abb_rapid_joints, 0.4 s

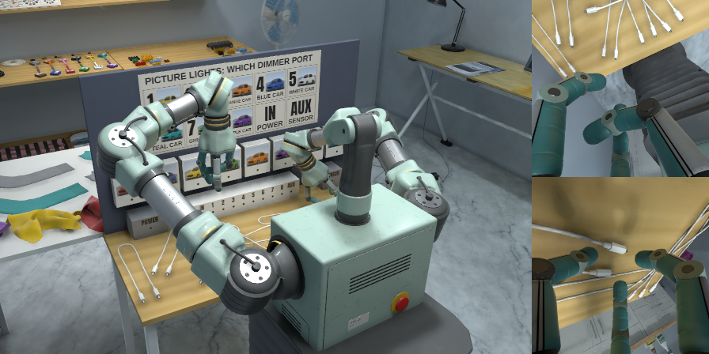R joints 103 29 -129 71 -121 111 -69, 560 -375 48, -18 -50 -85, -29 -80 53, 43, tips 0 -36 146, 23 14 146, -23 13 147. L joints 119 24 -90 97 -104 121 -57, 445 78 287, 0 0 -100, 0 -100 0, 38, tips 0 -28 102, 23 -13 147, -23 -13 146. Torso joints 280. Base. Camera -626 583 924, 76 -45 -47, -51 -86 0
T_ROB_R: MoveAbsJ [103.0,28.7,-128.7,70.8,-121.4,110.5,-69.0], vmax, fine, tool0;
T_ROB_R: g_MoveTo 43.1;
T_ROB_R: Set_thumb [0.0,-35.6,146.2];
T_ROB_R: Set_index [23.1,13.6,146.4];
T_ROB_R: Set_middle [-22.9,13.1,146.7];
T_ROB_L: MoveAbsJ [119.1,23.7,-90.1,96.8,-103.7,121.3,-56.6], vmax, fine, tool0;
T_ROB_L: g_MoveTo 38.0;
T_ROB_L: Set_thumb [0.0,-28.1,102.2];
T_ROB_L: Set_index [22.8,-13.2,146.9];
T_ROB_L: Set_middle [-23.0,-13.2,146.3];
Set_torso [279.5];
Set_base [0.0,0.0,0.0];

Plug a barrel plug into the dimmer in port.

T_ROB_R: MoveAbsJ [103.0,28.7,-128.7,70.8,-121.3,110.5,-68.9], vmax, fine, tool0;
T_ROB_R: g_MoveTo 25.7;
T_ROB_R: Set_thumb [0.0,-3.7,135.6];
T_ROB_R: Set_index [23.1,13.7,146.3];
T_ROB_R: Set_middle [-22.3,12.6,146.1];
T_ROB_L: Set_thumb [0.0,-28.2,101.9];
T_ROB_L: Set_index [23.4,-13.3,147.0];
T_ROB_L: Set_middle [-23.2,-13.2,146.2];
